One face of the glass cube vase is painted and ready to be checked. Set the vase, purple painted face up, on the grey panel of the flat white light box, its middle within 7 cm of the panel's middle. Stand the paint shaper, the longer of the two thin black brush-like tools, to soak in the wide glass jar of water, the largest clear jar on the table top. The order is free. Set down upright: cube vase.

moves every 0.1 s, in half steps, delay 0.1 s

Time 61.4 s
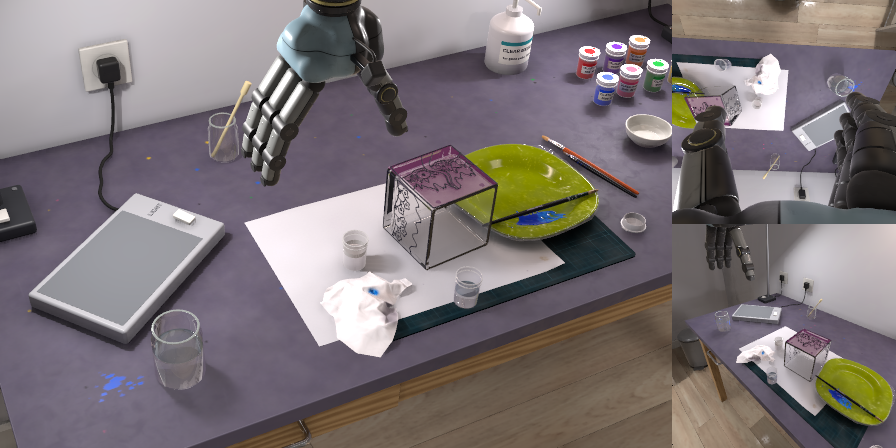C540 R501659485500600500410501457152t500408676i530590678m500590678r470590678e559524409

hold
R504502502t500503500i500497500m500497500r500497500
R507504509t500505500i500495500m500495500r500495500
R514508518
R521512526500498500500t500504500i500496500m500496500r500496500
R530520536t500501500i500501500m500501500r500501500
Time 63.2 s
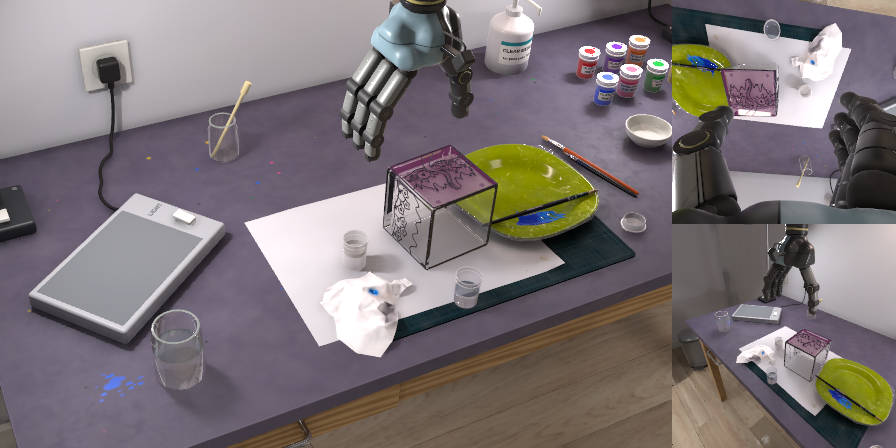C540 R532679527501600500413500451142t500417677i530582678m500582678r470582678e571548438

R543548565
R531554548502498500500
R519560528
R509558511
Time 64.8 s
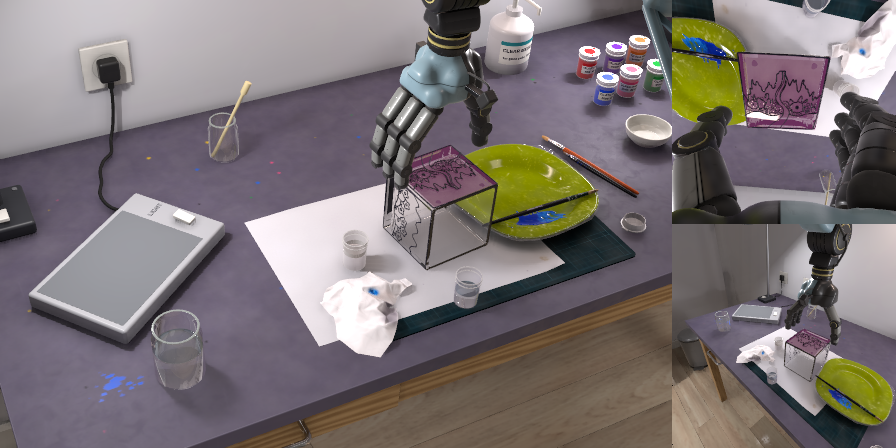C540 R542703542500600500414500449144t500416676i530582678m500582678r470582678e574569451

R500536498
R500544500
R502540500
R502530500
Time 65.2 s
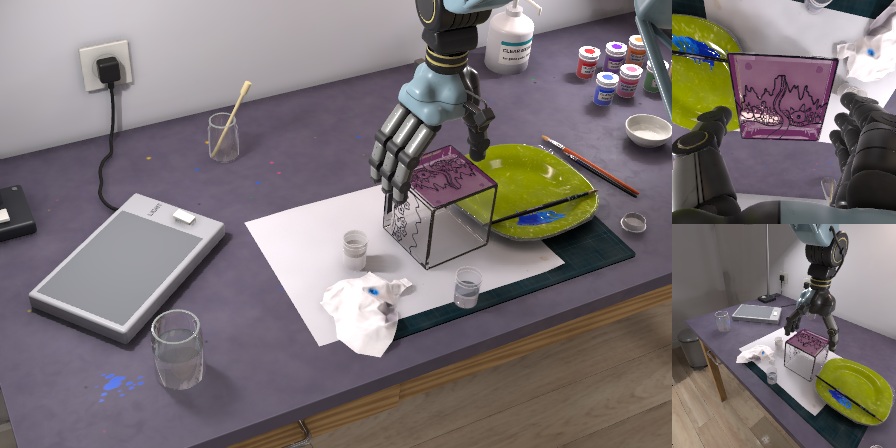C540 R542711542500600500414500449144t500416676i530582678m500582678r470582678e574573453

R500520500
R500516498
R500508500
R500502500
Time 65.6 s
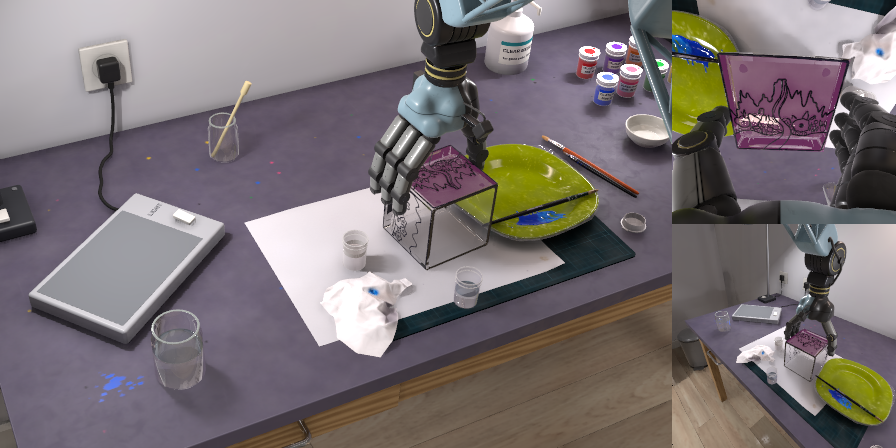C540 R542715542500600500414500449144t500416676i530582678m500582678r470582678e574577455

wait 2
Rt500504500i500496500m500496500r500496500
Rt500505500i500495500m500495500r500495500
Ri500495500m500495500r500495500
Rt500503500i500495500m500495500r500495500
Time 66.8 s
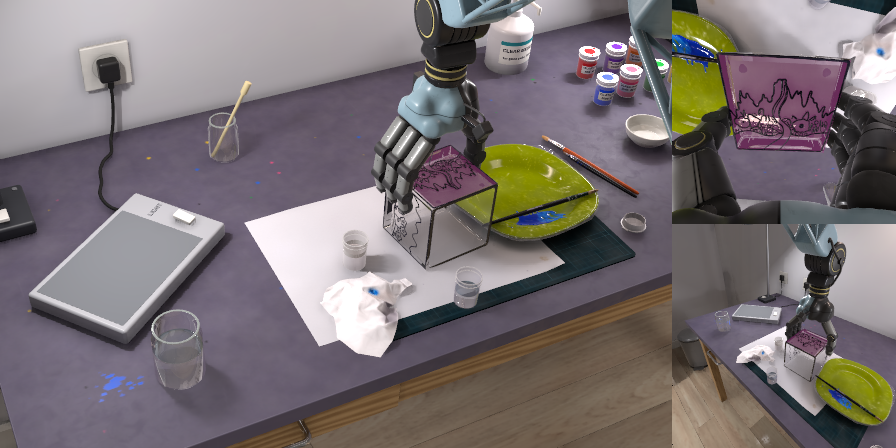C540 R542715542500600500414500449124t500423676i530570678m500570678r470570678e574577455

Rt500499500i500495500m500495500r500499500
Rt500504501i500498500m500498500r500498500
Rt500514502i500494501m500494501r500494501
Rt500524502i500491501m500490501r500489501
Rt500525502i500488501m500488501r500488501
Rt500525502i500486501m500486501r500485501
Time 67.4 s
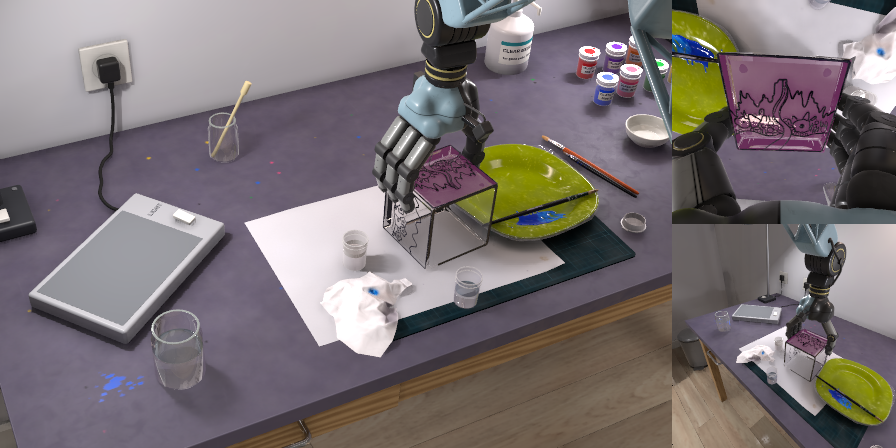C540 R542715542500600500414500449119t500426676i530568678m500568678r470568678e574577455

Rm500485501
hold
Rm500486501
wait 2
R500496498
R500494498
R498488498
R498480500
R496470500
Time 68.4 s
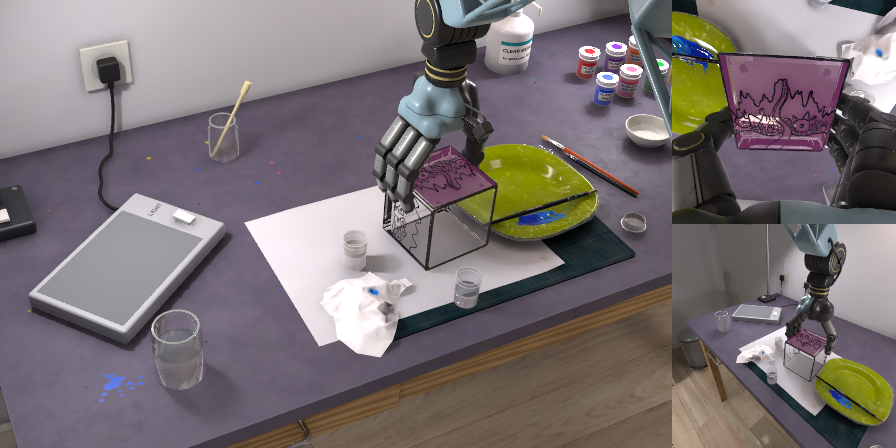C540 R542715542500600500414500449118t500426676i530567678m500568678r470568678e574576455

R496464500
R496468498
R496466498
R498472498
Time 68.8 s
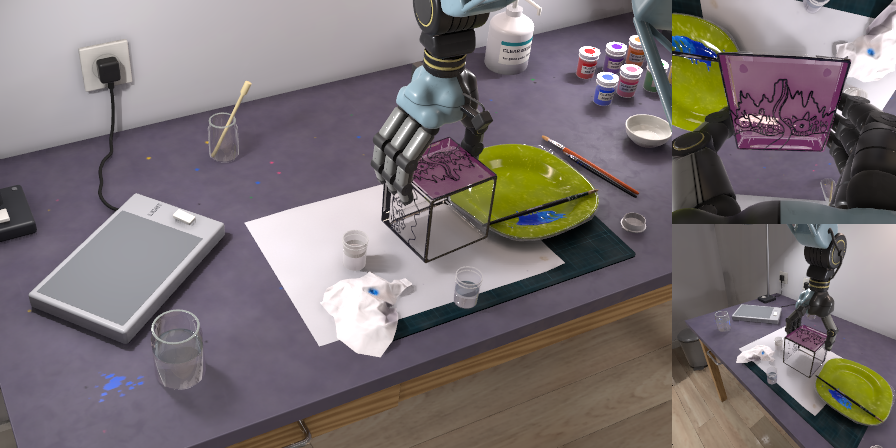C540 R541711542500600500414500449118t500426676i530567678m500568678r470568678e574574453

R500478498
R502488498
hold
hold
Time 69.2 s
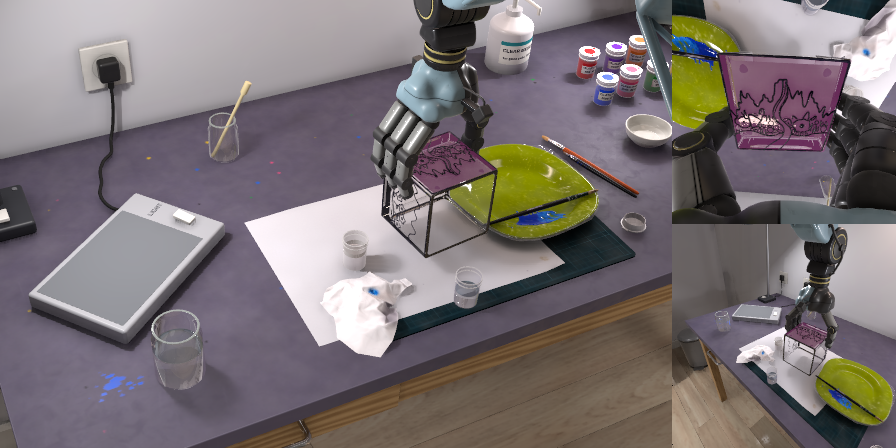C540 R541708542500600500414500449118t500426676i530567678m500568678r470568678e574572452

hold
R500488500
R498482500
R498472500
R498464500
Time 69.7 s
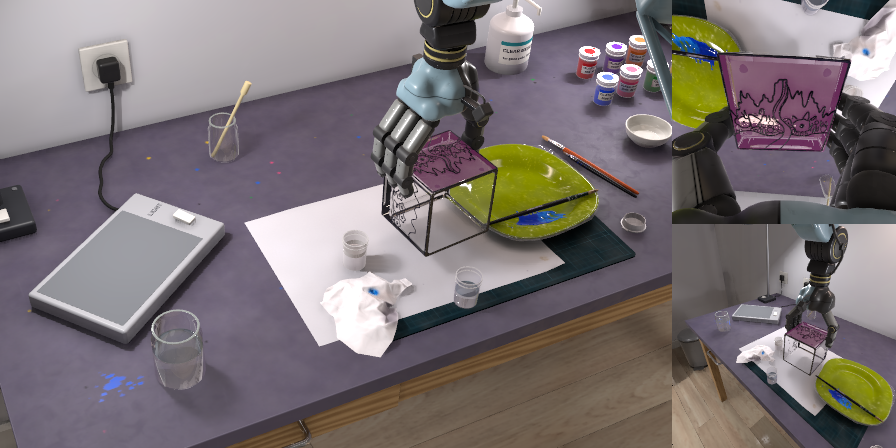C540 R541707542500600500414500449118t500426676i530567678m500568678r470568678e574571452

R498456500
R496450500
R488448497500498500500
R478450496500496500500
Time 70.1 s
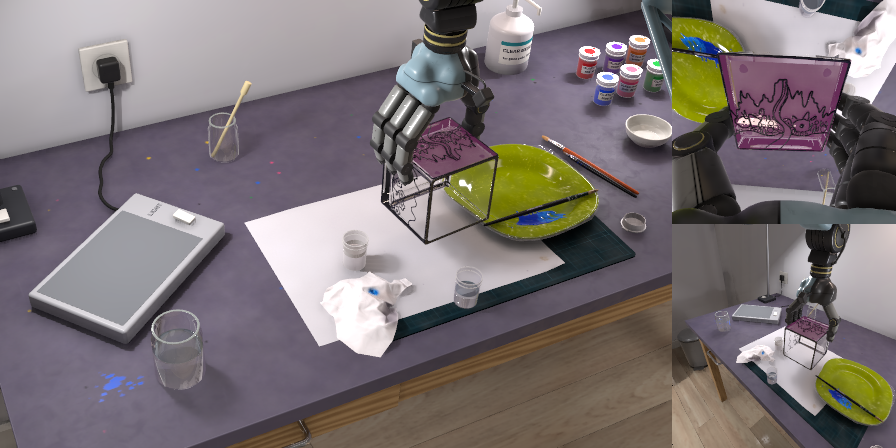C540 R541700542500600500414500449118t500426676i530567678m500568678r470568678e574568450

R459460491500494500500
R441472487502492500500
R428486482500490500500
R424494480500490500500
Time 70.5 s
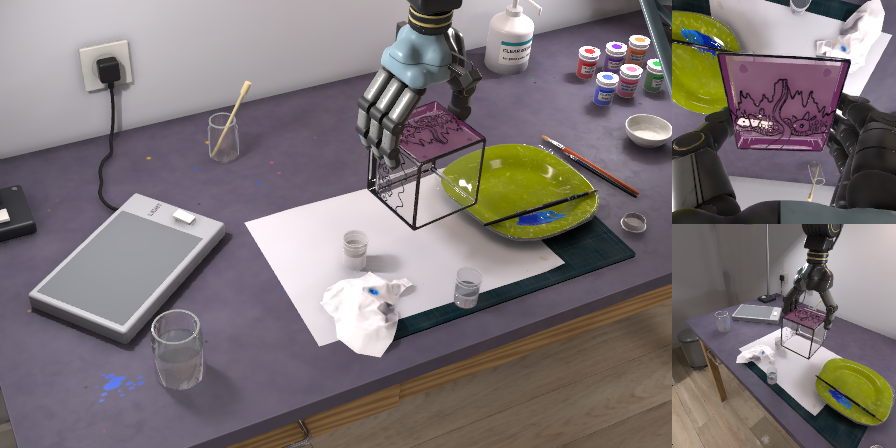C540 R533694540500600500416500445118t500426676i530567678m500568678r470568678e571565448

R426496482500490500500
R426494482502490500500
R424494482502490500500e452506495
R422494479500490500500e452510495
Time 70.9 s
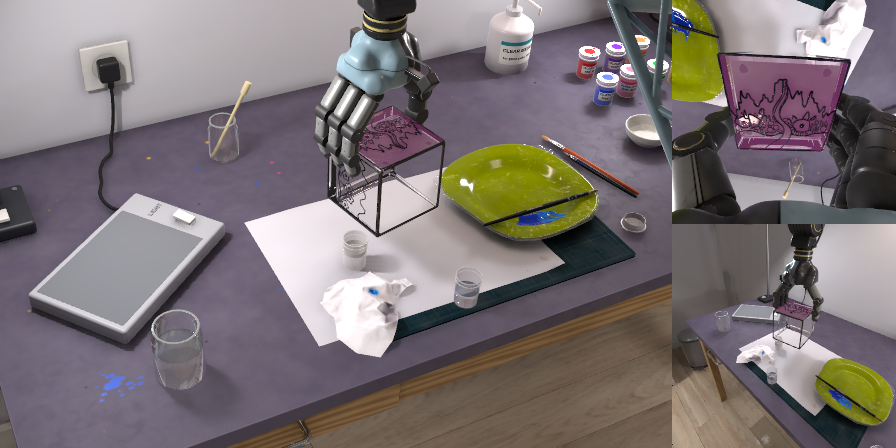C540 R517694537501600500420501439118t500426676i530567678m500568678r470568678e563566448

R422496479500490500500e456512495
R422494479502490502500e458510495
R426494480502490502500
R428494482502490500500
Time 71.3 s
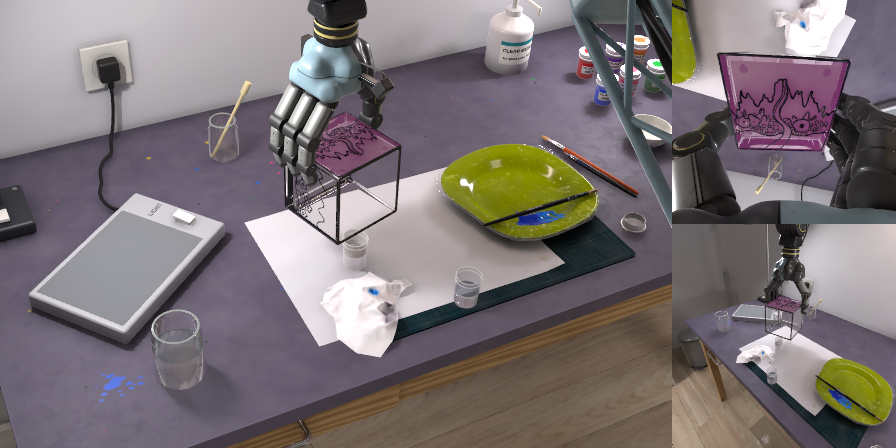C540 R501695533501600500425500434118t500426676i530567678m500568678r470568678e553569447

R430496482500490500500
R428496482500488500500
R426496482502488502500
R426498480502490502500
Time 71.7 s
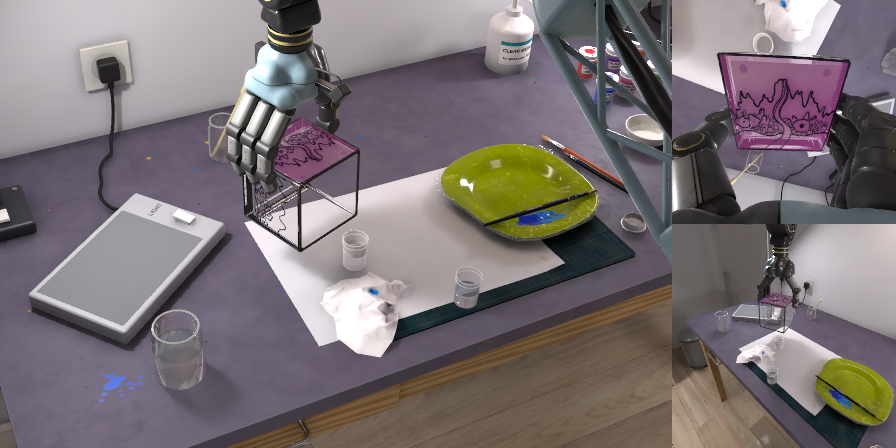C540 R486696529501600500430500428118t500426676i530567678m500568678r470568678e545573446

R426496478502490500500
R426496478500490500500
R422494477500490500500
R426492480502490500500
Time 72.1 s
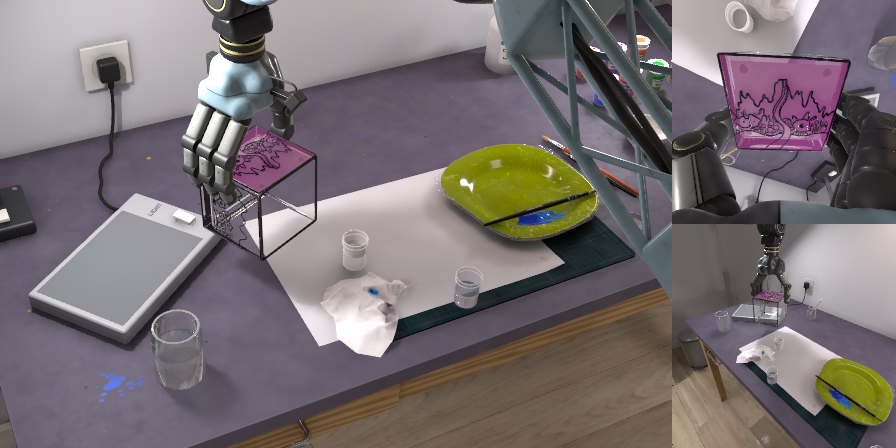C540 R470697525501600500436501423118t500426676i530567678m500568678r470568678e536578444

R426494480502490502500
R426494482502490502500
R426494480500490500500
R426492476500488500500
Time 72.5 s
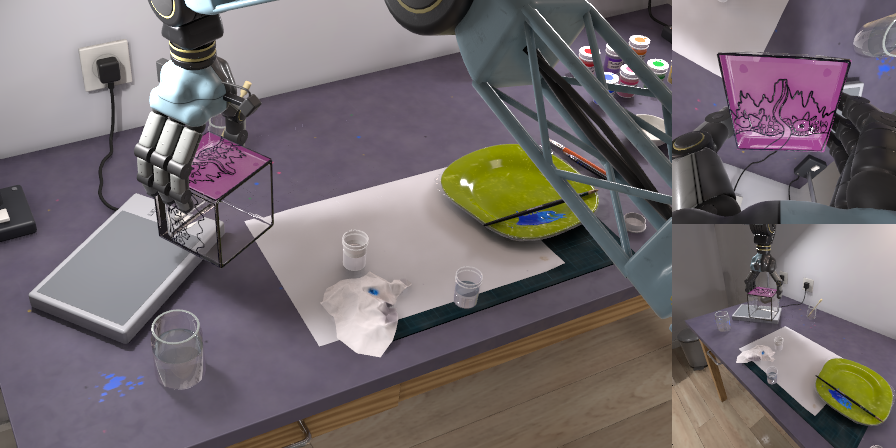C540 R455698521500600500442500419118t500426676i530567678m500568678r470568678e527585442

R426492476502488502500
R426494480502490502500
R423496484502490500500
R423496486502490500500
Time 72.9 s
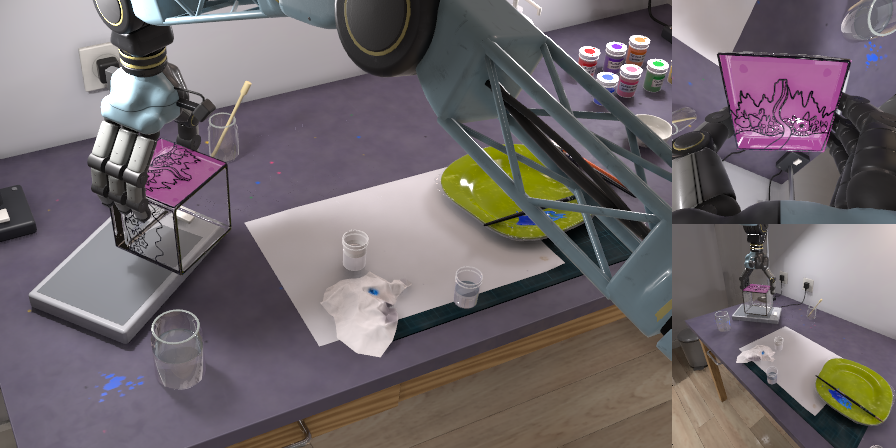C540 R439698517500600500448500414118t500426676i530567678m500568678r470568678e518594439

R429496486502492500500
R443498488500492502500
R461508490
R477516493502496500500
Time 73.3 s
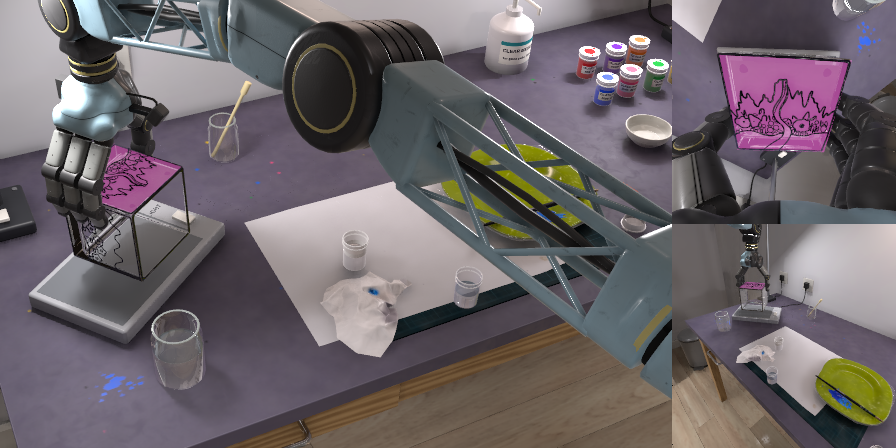C540 R424699514500600500454500411118t500426676i530567678m500568678r470568678e507612434

R490518497502498500500
R496518502
R500512504
R500506502
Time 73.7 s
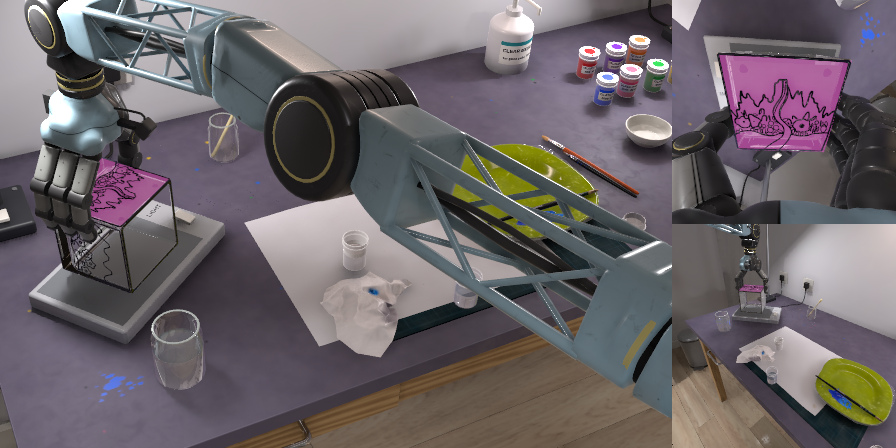C540 R421704513500600500456500410118t500426676i530567678m500568678r470568678e503622432

R500496500
hold
R502492500
hold
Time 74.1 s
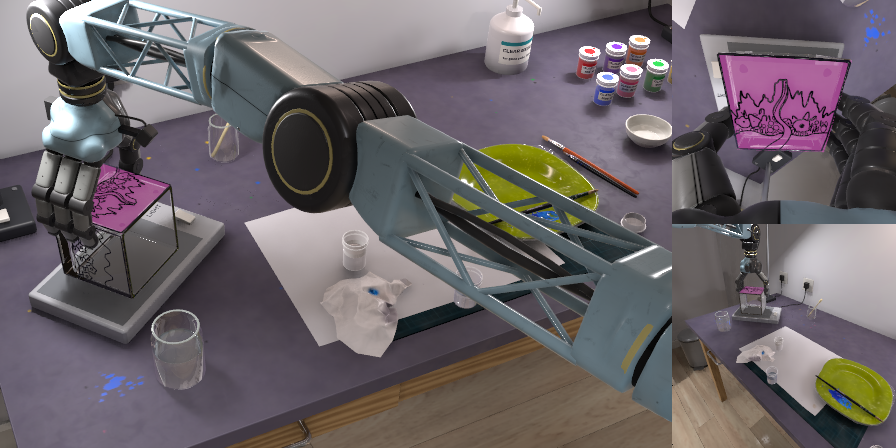C540 R421707513500600500456501410118t500426676i530567678m500568678r470568678e503624432

hold
hold
hold
R500488500
hold
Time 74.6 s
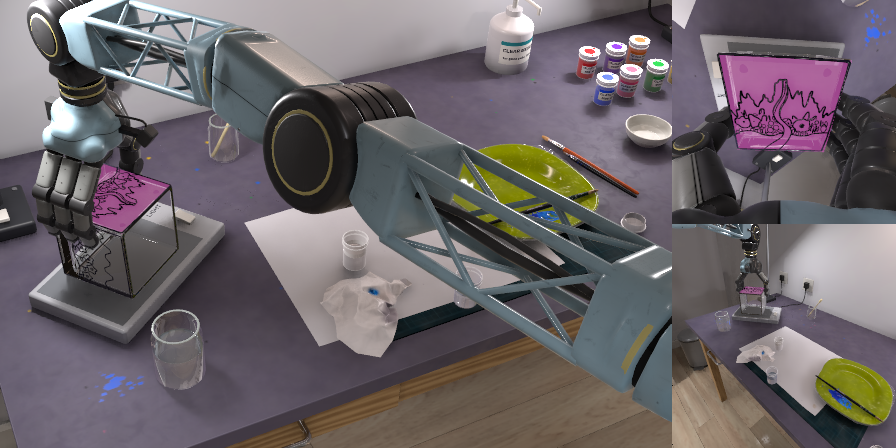C540 R421707514500600501456501410118t500426676i530567678m500568678r470568678e503624432

hold
hold
R502492500
R502494500
R500496500
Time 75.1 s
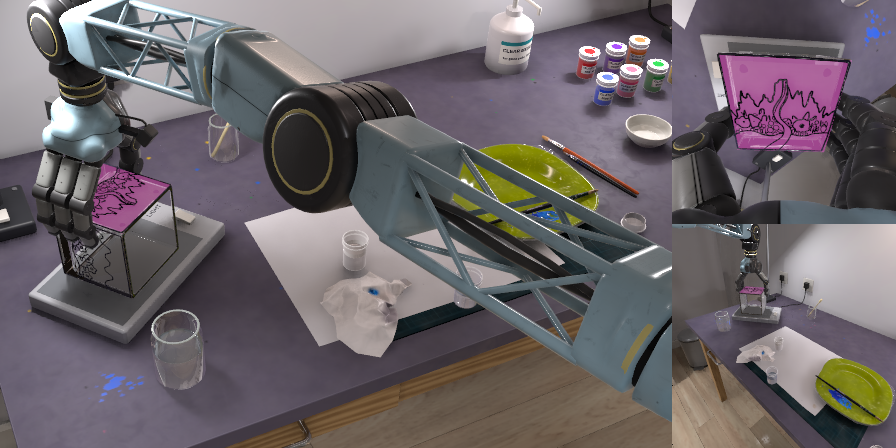C540 R421707514500600500456501410118t500426676i530567678m500568678r470568678e503624432

R500498500
R500498498
R502498498
R500494500
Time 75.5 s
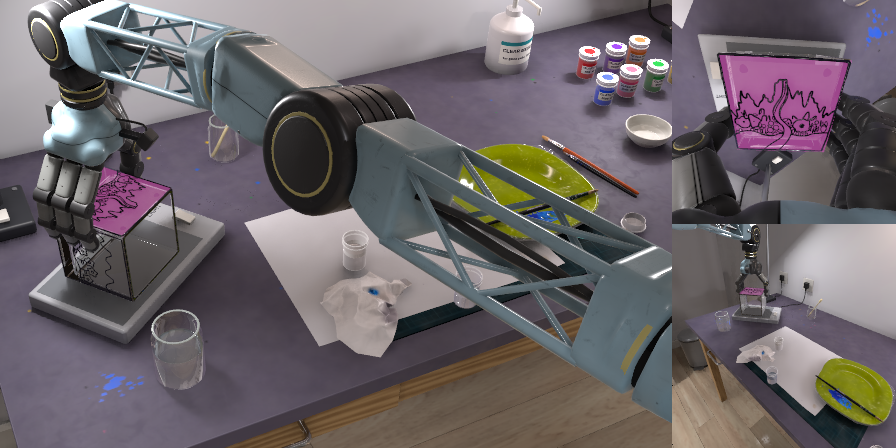C540 R421708513500600500456501410118t500426676i530567678m500568678r470568678e503625432

R500494500
R500496500
hold
R502496500
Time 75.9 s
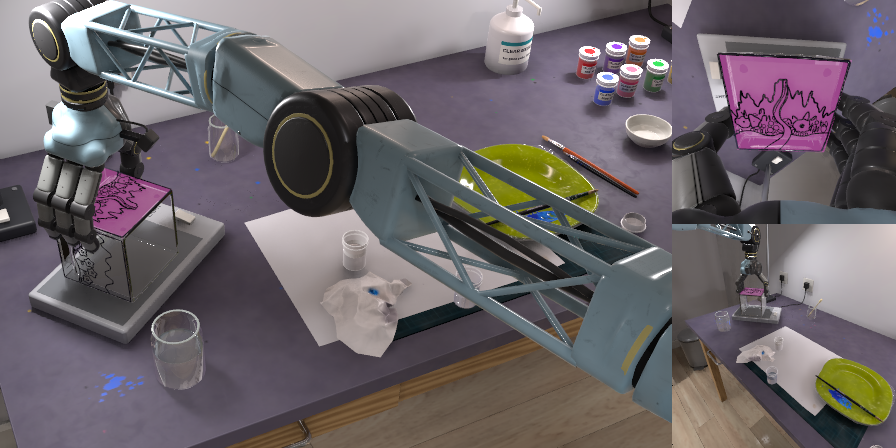C540 R421709513500600500456500410118t500426676i530567678m500568678r470568678e503625432

hold
hold
R500504500t500518502i500489501m500489501r500489501
Rt500506501i500496501m500496501r500496501
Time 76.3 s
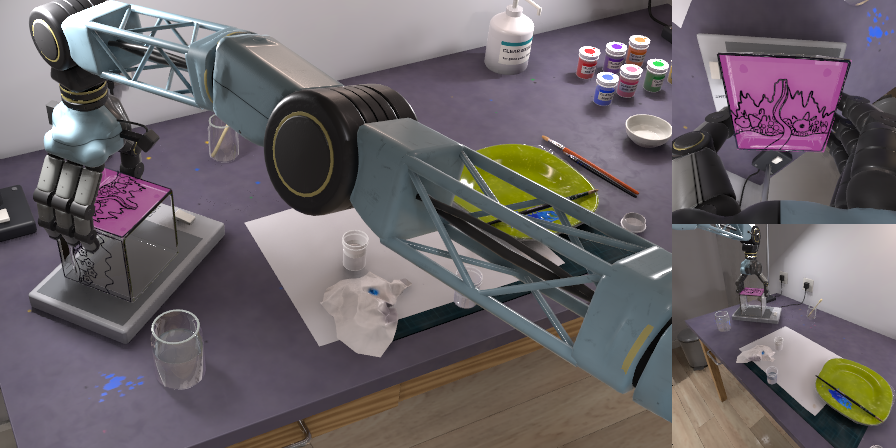C540 R421709513500600500456500410118t500426676i530567678m500568678r470568678e503625432

Rt500499500i500501500m500501500r500501500
hold
Rt500499500i500501500m500501500r500501500
hold
Rt500497500i500503500m500503500r500503500
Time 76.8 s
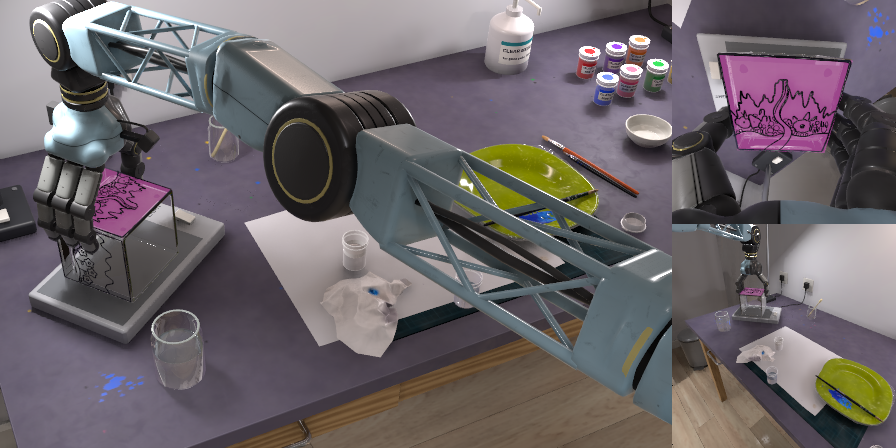C540 R421709514500600501456500410122t500424675i530569678m500570678r470570678e503627432

Rt500494500i500507500m500507500r500507500
Rt500491500i500510500m500510500r500509500
Rt500492500i500510500m500510500r500510500
Rt500496501i500508500m500508500r500508500
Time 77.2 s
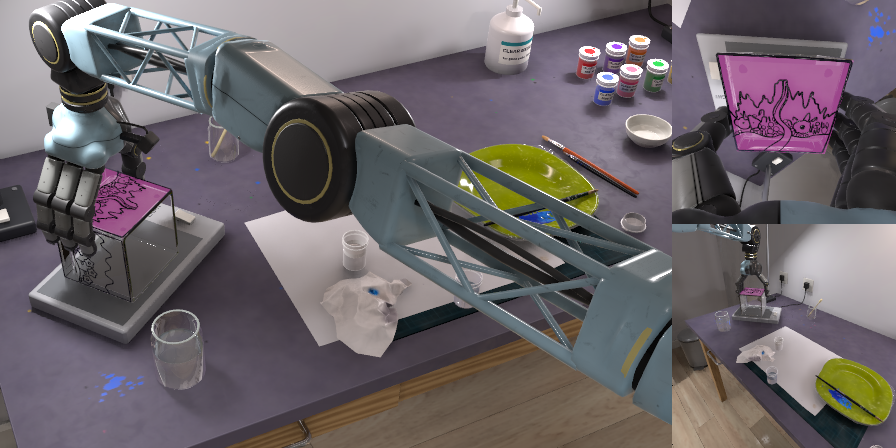C540 R421709514500600501456501410134t500419675i530576678m500576678r470576678e503627432

Rt500497500i500505500
hold
Rt500499500
hold
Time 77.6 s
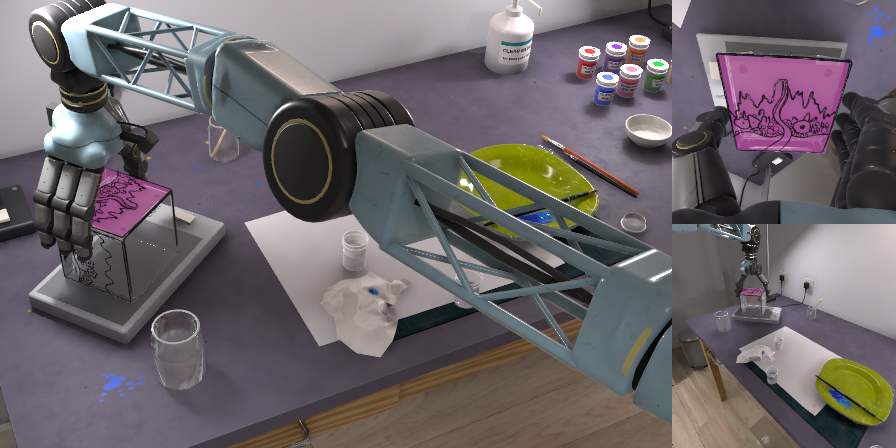C540 R421709513500600501456501410148t500413675i530584678m500584678r470584678e503627432

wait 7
R500496500
R500490500
R500478500
R502468500
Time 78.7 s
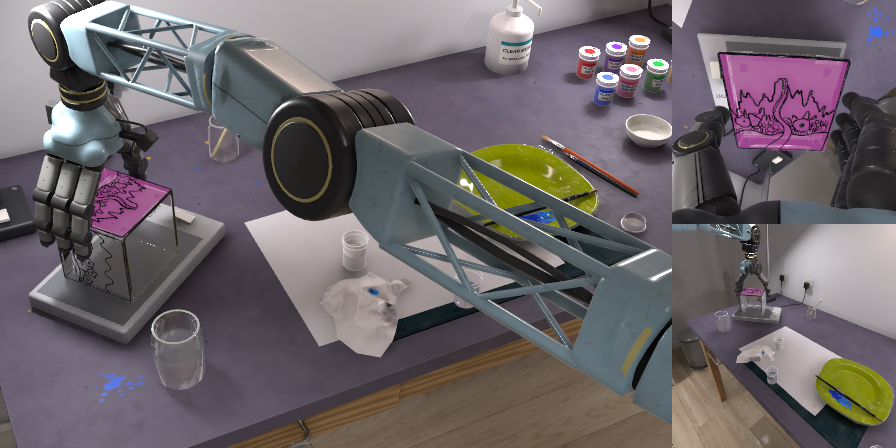C540 R421708514500600501456501410148t500413676i530584678m500584678r470584678e503626432

R502458498
R502454498
R500456498
R500464498
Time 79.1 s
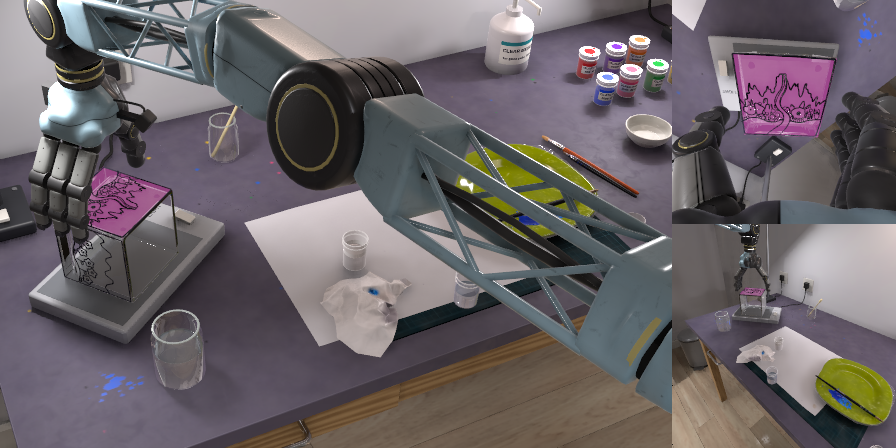C540 R421699513500600501456501410148t500413676i530584678m500584678r470584678e504618432

R500476500
R502482500
R502492500
hold
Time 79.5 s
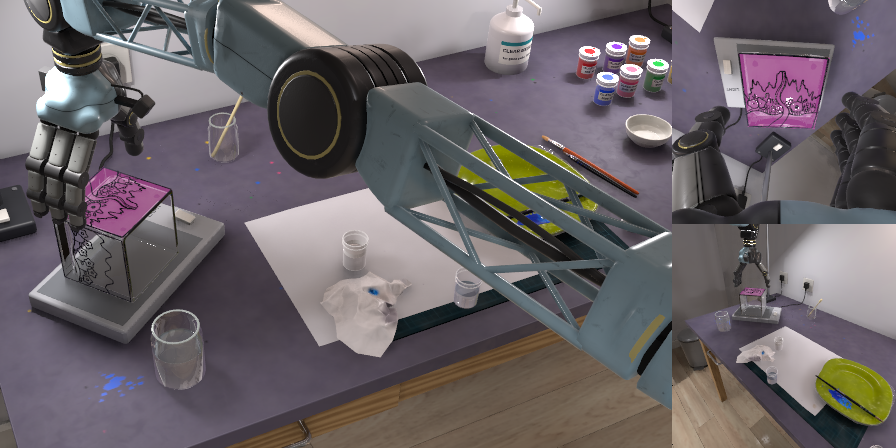C540 R421695513500600501456501410148t500413676i530584678m500584678r470584678e504614432

hold
hold
R508498501500502500500t500503500i500498500m500498500r500498500
R518496504500506500500t500506500i500494500m500494500r500494500
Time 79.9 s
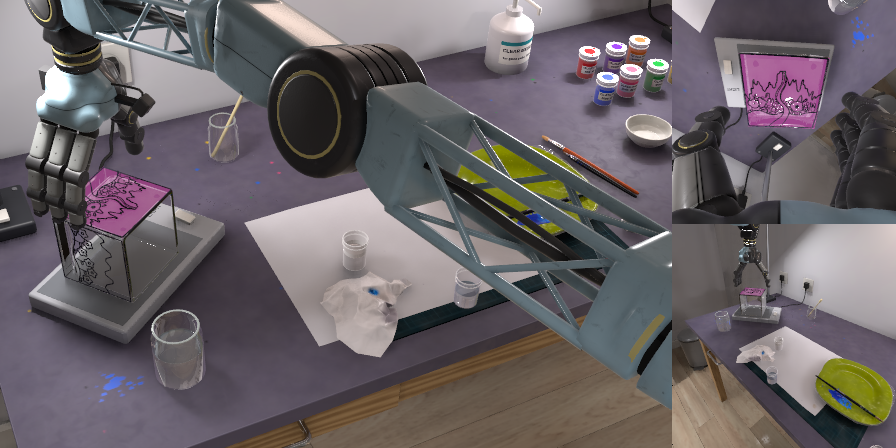C540 R421695513500600501456501410148t500413676i530584678m500584678r470584678e504614432

R531498507500512500500t500509500i500491500m500491500r500491500
R541500509500516500500t500510500i500490500m500490500r500490500
R553500510500520500500t500509500i500490500m500490500r500490500
R567496511500524500500t500507500i500489500m500489500r500489500
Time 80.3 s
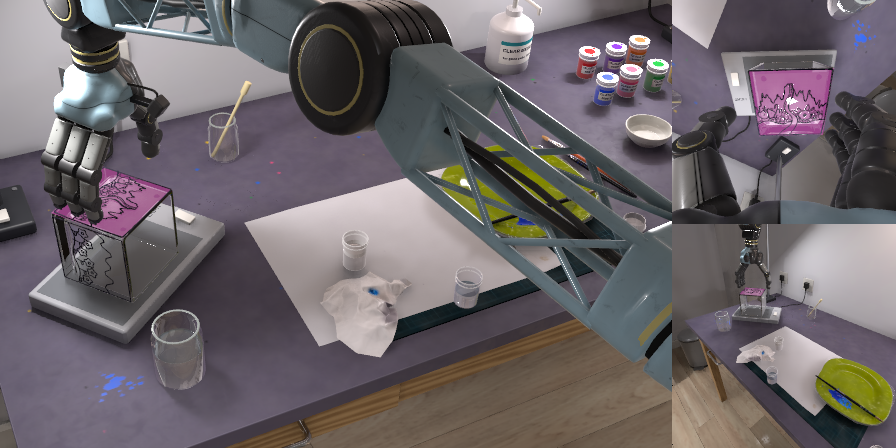C540 R428695515500600501448501415128t500423676i530574678m500574678r470574678e509604435

R583496511498528500500t500506500i500489500m500489500r500489500
R595498514498532500500t500506500i500488500m500488500r500488500
R599498515500534500500t500507500i500488500m500488500r500488500
R599496515500536500500t500508500i500488500m500488500r500488500
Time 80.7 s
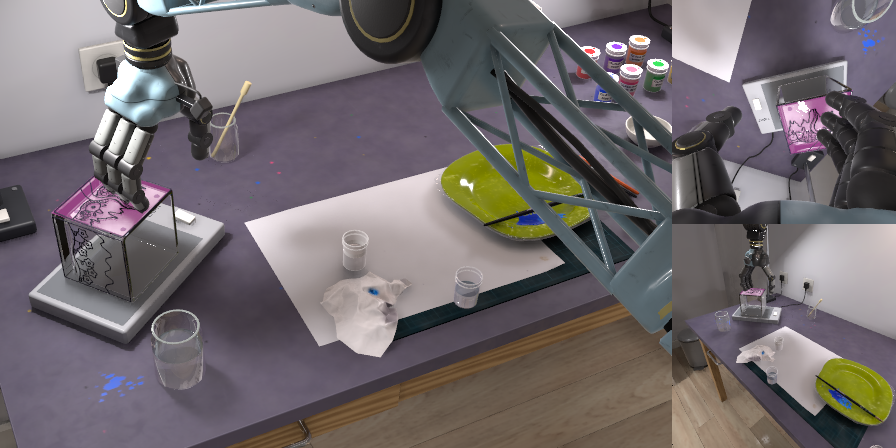C540 R446695517501600501431501428107t500430676i530561678m500560678r470561678e520588438

R597494515498536500500t500509500i500488500m500488500r500488500
R595494518498536500500t500510500i500488500m500488500r500489500
R590498520498534500500t500510500i500488500m500488500r500488500
R586502520500534498500t500510500i500488500m500488500r500488500
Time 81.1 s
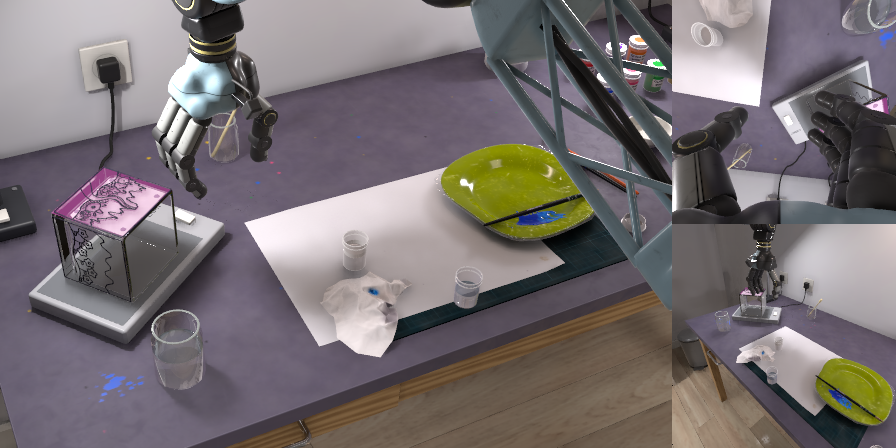C540 R465694521500600501414500448084t500439676i530547678m500546678r470547678e531575440

R590508520498536498500t500510500i500488500m500488500r500488500
R591510518498536498500t500510500i500488500m500488500r500488500
R592510520498536498500t500511500i500488500m500488500r500488500
R587508518498536496500t500512500i500488500m500488500r500488500
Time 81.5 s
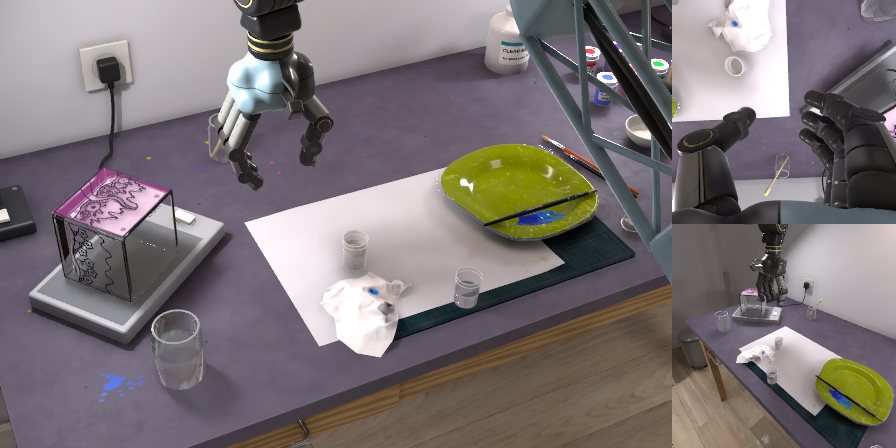C540 R484696525501600500404501472059t500450676i530533678m500532678r470533678e539570441

R586510520498536496500t500512500i500489500m500489500r500489500
R588512522500534498500t500512500i500495500m500495500r500495500
R590512522500534498500t500512500i500496500m500496500r500496500
R588508522498536496500t500513499
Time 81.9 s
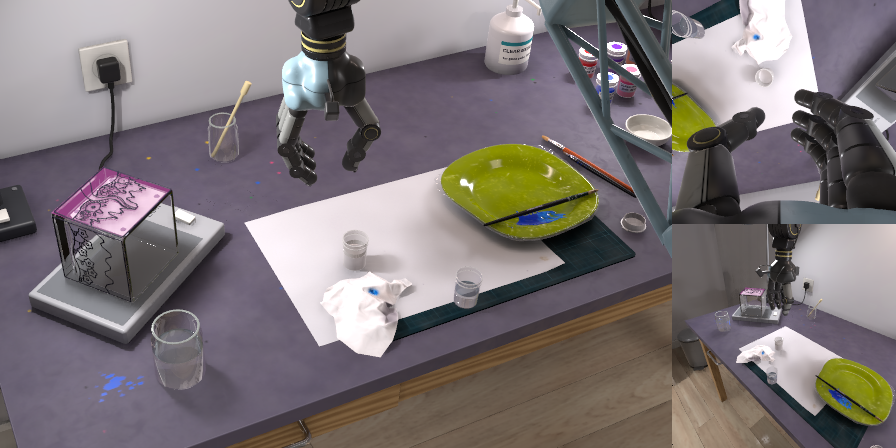C540 R503698529503600499400503497035t500463676i530522678m500522678r470522678e546567443

R584508519498536496500t500513499
R588510520498536496500t500505498i500497499m500497499r500497499
R590510520498536498500t500501500i500499500m500499500r500499500
R592512524498536498500t500502500m500501500
